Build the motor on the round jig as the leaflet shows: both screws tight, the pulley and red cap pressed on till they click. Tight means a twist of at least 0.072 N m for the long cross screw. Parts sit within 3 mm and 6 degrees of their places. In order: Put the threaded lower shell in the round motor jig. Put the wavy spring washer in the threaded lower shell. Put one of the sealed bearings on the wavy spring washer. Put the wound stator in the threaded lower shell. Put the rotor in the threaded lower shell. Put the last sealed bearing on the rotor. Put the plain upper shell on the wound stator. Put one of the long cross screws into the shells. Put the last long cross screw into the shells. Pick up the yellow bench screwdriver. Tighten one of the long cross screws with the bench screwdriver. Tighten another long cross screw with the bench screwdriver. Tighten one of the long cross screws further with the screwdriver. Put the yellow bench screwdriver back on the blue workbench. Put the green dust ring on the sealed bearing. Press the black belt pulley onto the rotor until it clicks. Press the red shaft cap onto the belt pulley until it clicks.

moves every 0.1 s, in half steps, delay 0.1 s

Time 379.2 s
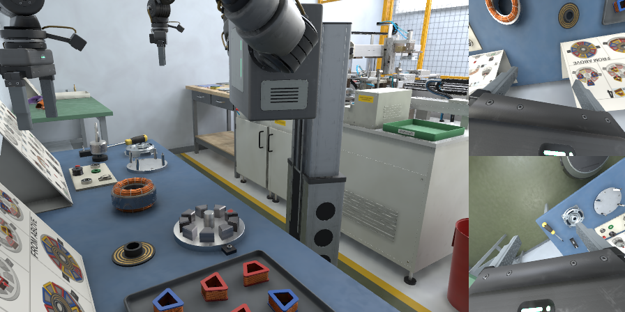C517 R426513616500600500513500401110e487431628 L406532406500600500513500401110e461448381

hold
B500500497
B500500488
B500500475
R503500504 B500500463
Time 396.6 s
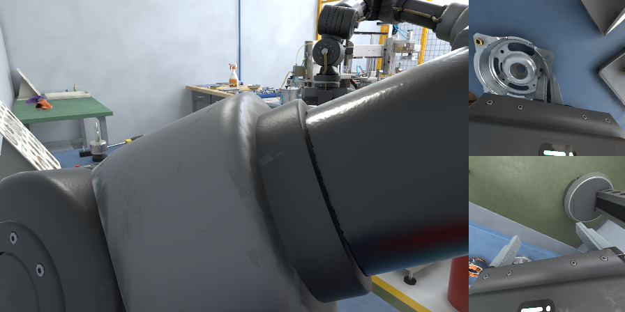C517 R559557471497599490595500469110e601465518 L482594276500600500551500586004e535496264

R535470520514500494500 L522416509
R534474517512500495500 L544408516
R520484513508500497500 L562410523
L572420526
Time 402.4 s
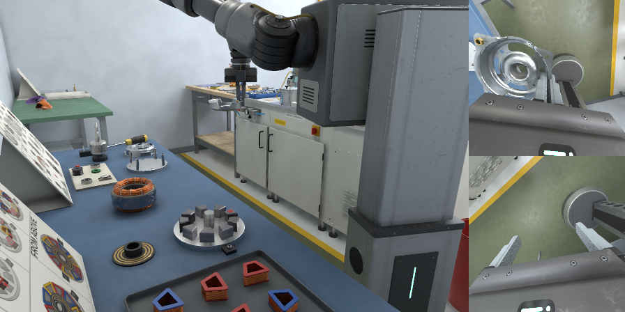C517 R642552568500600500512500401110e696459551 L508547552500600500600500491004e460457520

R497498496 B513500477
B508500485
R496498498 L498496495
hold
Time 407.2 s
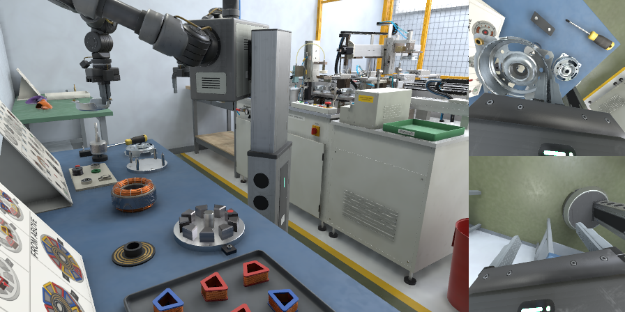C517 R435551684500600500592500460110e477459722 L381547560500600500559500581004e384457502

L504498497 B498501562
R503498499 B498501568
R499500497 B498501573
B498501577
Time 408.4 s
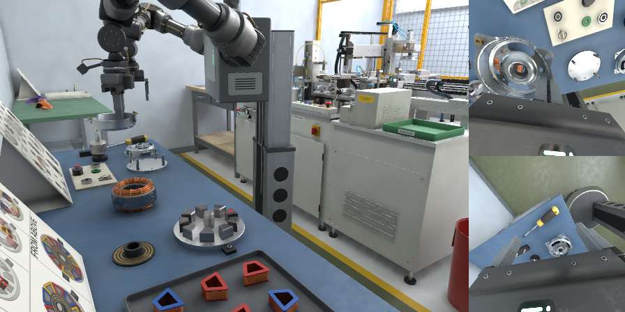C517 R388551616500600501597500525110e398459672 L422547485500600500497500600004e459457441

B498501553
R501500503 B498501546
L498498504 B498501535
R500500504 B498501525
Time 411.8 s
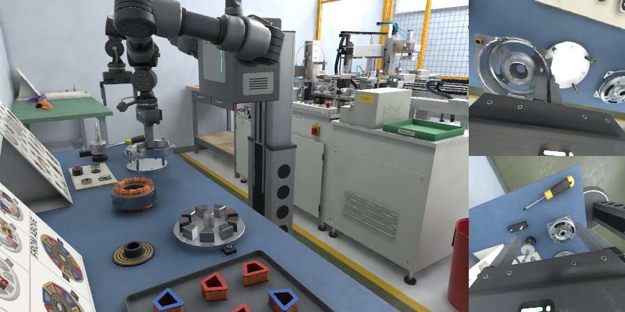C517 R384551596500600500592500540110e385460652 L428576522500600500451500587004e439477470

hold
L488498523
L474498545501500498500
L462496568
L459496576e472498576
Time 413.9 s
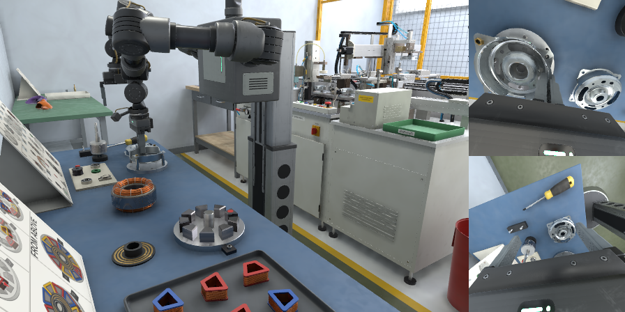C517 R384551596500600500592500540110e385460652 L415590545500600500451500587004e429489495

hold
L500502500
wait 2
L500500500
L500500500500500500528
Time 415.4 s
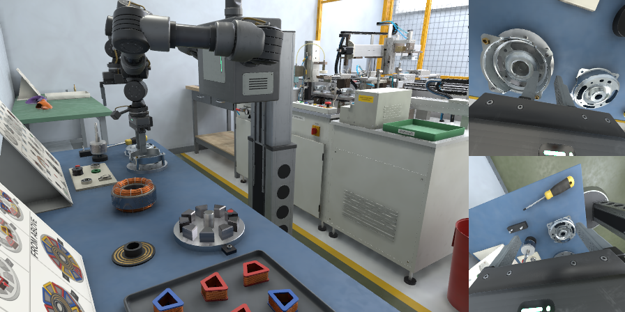C517 R384551596500600500592500540110e385459652 L415583544500600500449500586034e430482493

L472468432500434500500
L465492419501420498500
L463506411501412498500
L464508409500412500500
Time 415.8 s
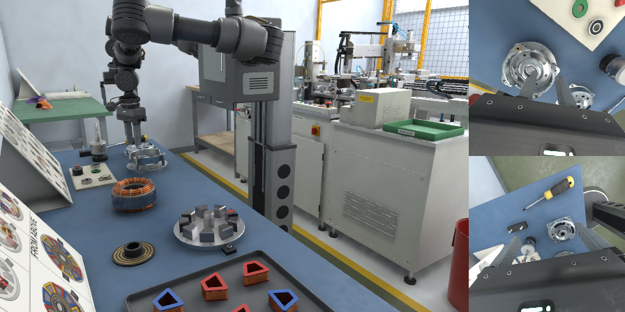C517 R384551596500600500592500540110e385459652 L410578533500600500420500560038e433481483

L464510409498410499500e520518443
L464516412498412499500e519522451
L464522414498414499500e517524459
L466526417499418502500
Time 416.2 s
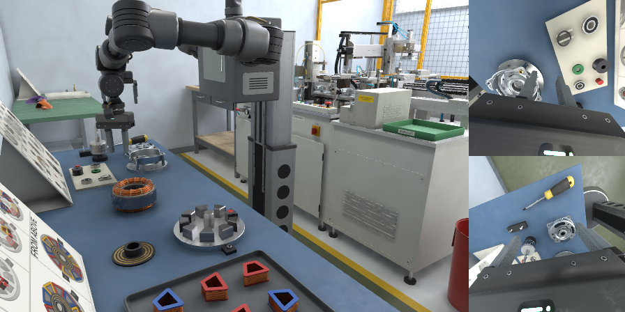C517 R384551596500600500592500540110e385459652 L402580513501600501400501494038e438487470

L473524430499432502500
L479518449500450500500
L490510472498472499500
hold
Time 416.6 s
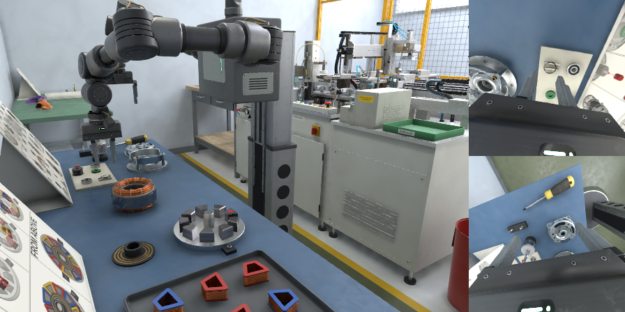C517 R384551596500600500592500540110e385459652 L397585500501600501412501453038e440492465

hold
hold
hold
hold
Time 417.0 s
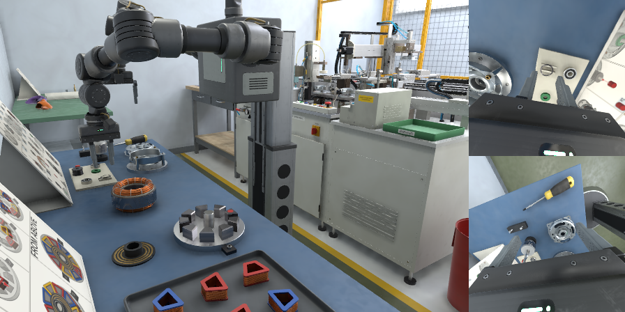C517 R384551596500600500592500540110e385460652 L396585500501600500413501451038e440492465

hold
hold
L500500500502522501500
L500500500502546501500
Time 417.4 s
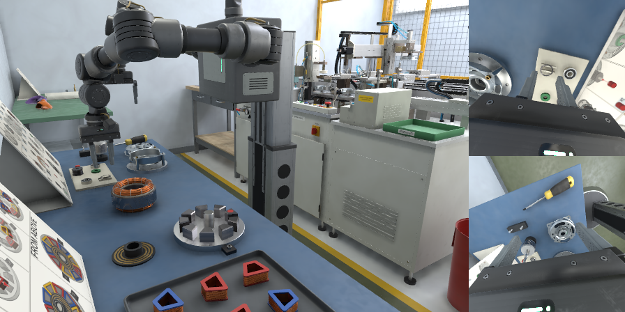C517 R384551596500600500592500540110e385460652 L396585500501600500411501455038e440491465

L502500501500568500500
L502500501499582502500e496476512
L502500501499590502500
L502500501500592500500
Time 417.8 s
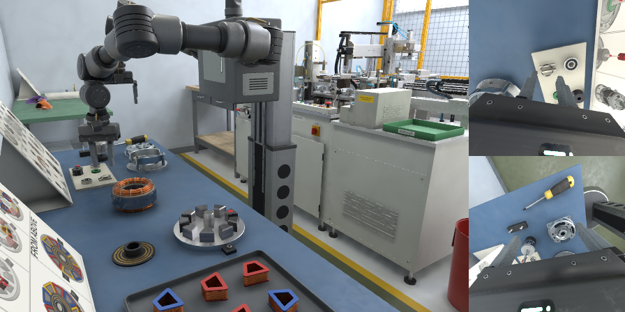C517 R384551596500600500592500540110e385460653 L397585500500600500400500507038e439487466

L502500501500594500500
L500500500500594500500
L500500500499592502500
L502500501499584502500e497478510
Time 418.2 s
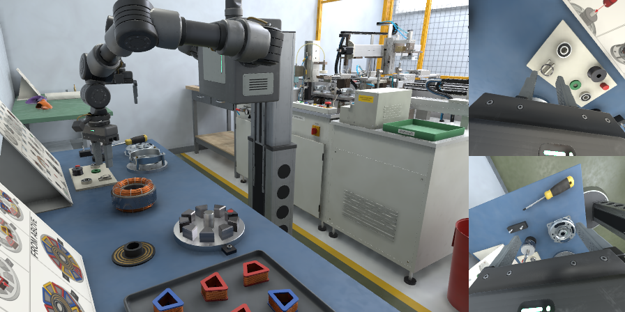C517 R384551596500600500592500540110e385460653 L397585500500600500425500566038e439484468

L502500501500568500500
L502500501500550500500
L502502501500526500500
hold
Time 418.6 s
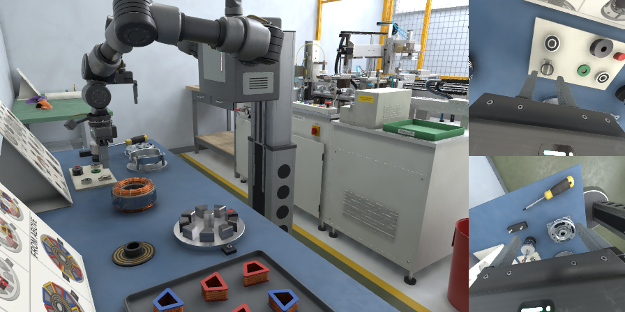C517 R384551596500600500592500540110e385459652 L397586500499600500454500589038e439481470

hold
hold
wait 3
L498520499499492497500
L496538498499486497500
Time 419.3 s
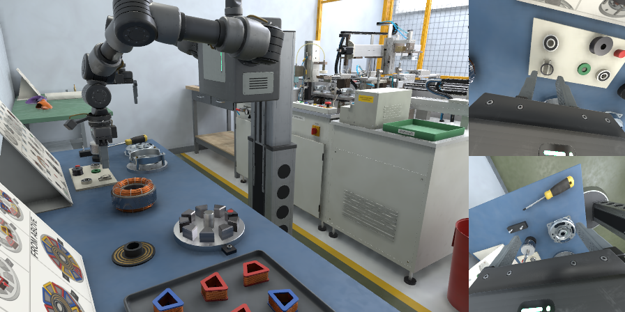C517 R384551596500600500592500540110e385459652 L397586500499600500454500589038e438482470

L496548498
L498542499500496500500
L500528500
hold
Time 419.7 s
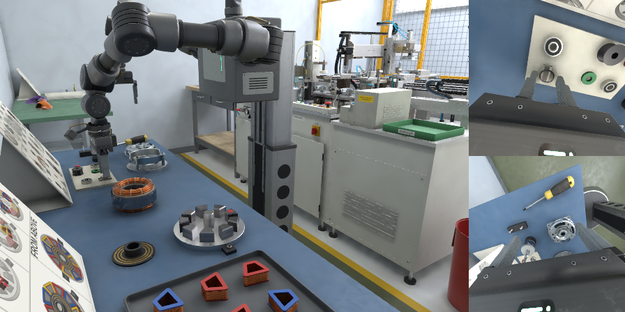C517 R384551596500600500592500540110e385459652 L396594500501600499449501586038e437488471

hold
hold
L500498500500500500497
hold
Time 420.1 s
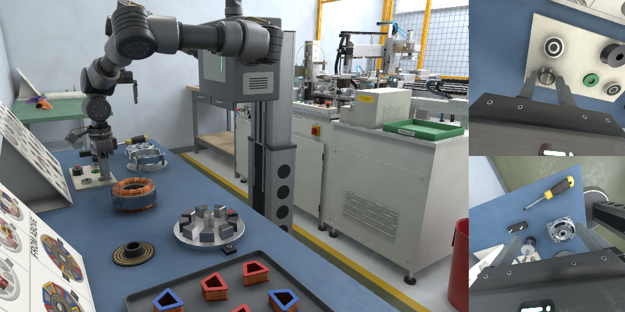C517 R384551596500600500592500540110e385459652 L396595500501600500449501586038e437489471

L501500498500500500497
L501500498500500500497
hold
L500500500500500500497
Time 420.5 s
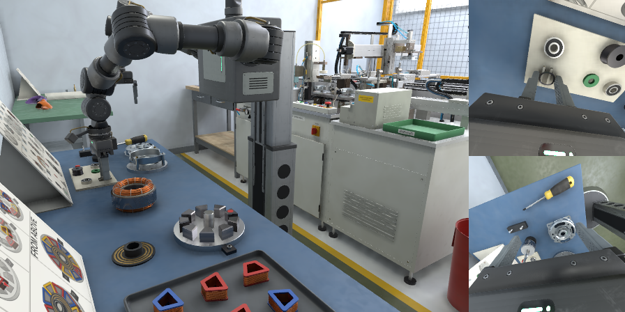C517 R384551596500600500592500540110e385459652 L396595500501600500449501586032e437489471

hold
L502500501500500500497
hold
L500500500
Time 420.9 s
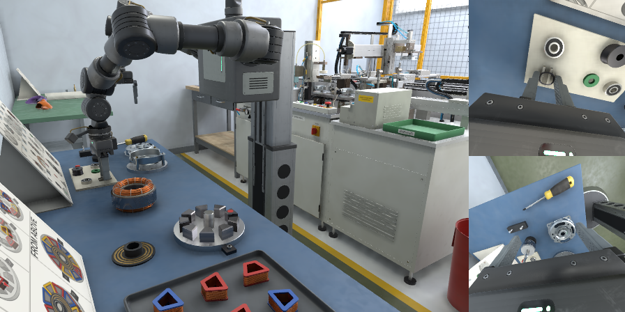C517 R384551596500600500592500540110e385459652 L397595500501600500449501586030e437489471

hold
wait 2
L505472507
L513444518
L532428543e507438504
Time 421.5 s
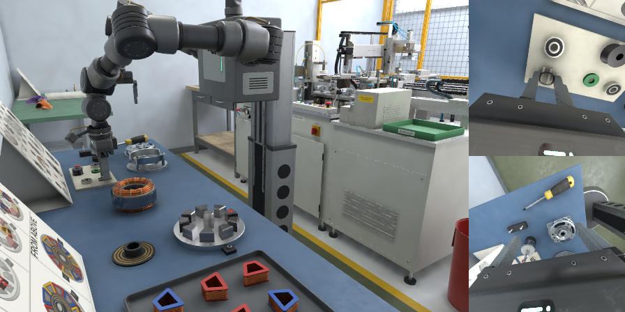C517 R384551596500600500592500540110e385459652 L397592501501600500449501586030e438485470

L552436565
L565452583500500500500
L570470590
L571490593
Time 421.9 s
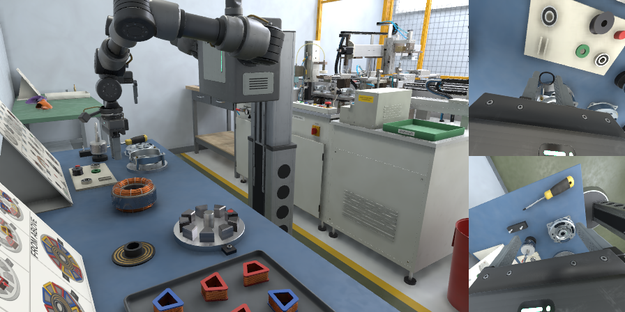C517 R384551596500600500592500540110e385459652 L407580514500600499448501586030e437477474

L567502589
L556508574502500501500
L543508556e486504536
L525504531
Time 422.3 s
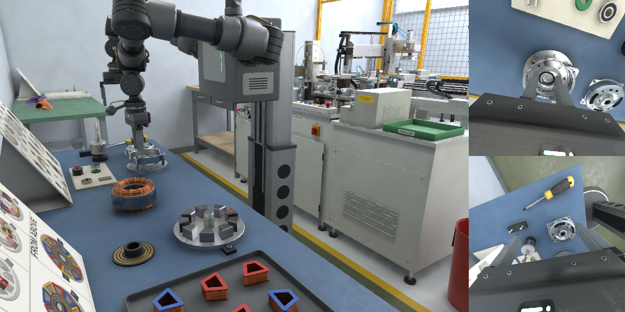C517 R384551596500600500592500540110e385459652 L419580530500600500448500586030e434478482

hold
hold
hold
hold
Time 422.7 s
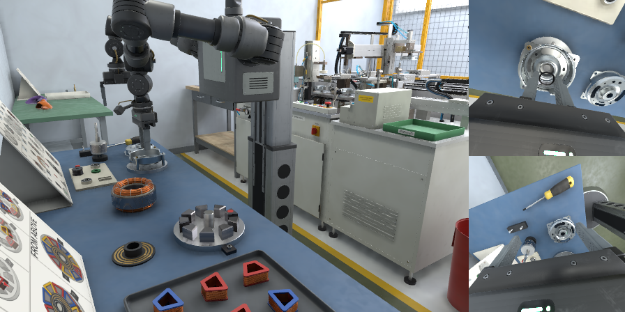C517 R384551596500600500592500540110e385459652 L422581533500600500448500586030e434478483

hold
hold
L502518501
L502534501
L502540501
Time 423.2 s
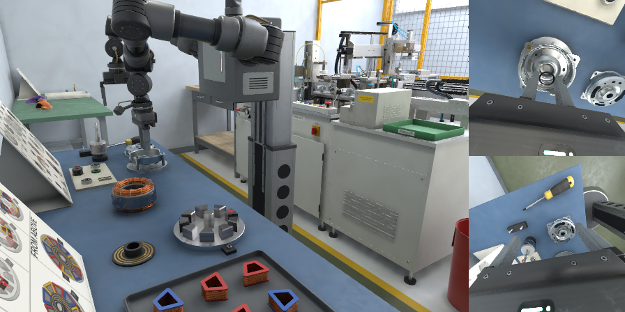C517 R384551596500600500592500540110e385459652 L422582533500600500448500586030e434479483

L499534502498500499500
L499528502
L500522500500500500500
L501512498
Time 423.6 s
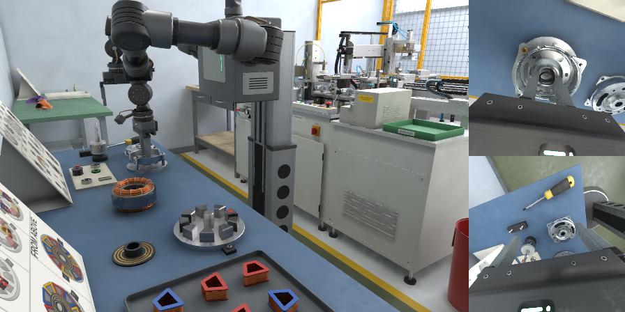C517 R384551596500600500592500540110e385459652 L422590533501600499448501586030e432486484

hold
L501504498
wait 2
L501502498500500500490
L500500500500500500508
